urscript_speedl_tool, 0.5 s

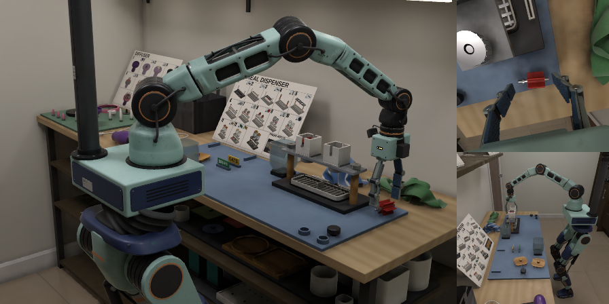R 445 606 1504, 0 100 0, 77 0 64, 88. Base. Camera 669, 0 30 95, 100 -1 0

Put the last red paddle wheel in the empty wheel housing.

speedl(in_tool([0.001, 0.001, 0.015, 0.00, 0.00, 0.11]), a=5)
rq_move(93)
set_base([0.000, 0.000, 0.000])
